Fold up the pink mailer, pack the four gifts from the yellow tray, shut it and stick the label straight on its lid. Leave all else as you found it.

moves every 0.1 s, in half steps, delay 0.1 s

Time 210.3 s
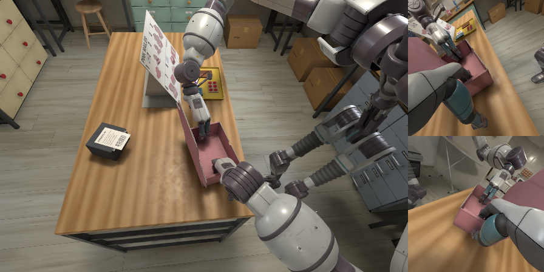C556 R510686379504599490533489406012t525559649i531591657m505591657e541582494 L533687317503599487530486406095t521500653i530385655m506383654e618644225

R500504500481500492500
R501502498483500493500
R499502496485500494500
R499502496487502496500 Li500499500
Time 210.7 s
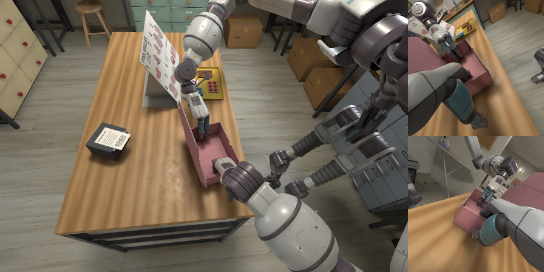C556 R510687380508597478533477409008t526562647i531590656m505590657e544589498 L533687317503599487530486406094t521500653i530386655m506384654e618644225

R499500496490502497500
R501500496494502498500
Rt503518490
Li500498500
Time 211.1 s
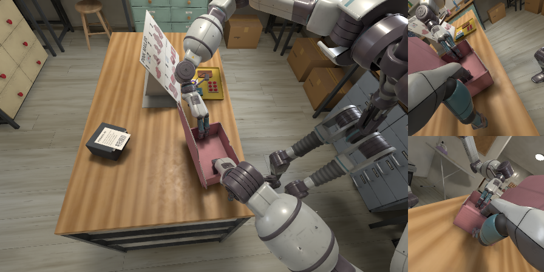C556 R510687380510596473532471410005t526564647i531590656m505589657e546592500 L533687317503599487530486406095t521500653i530386655m506383654e619644225

R500498494
R499498496
R498498499 Lm500492501
R496498505
R495498509 Li501498500
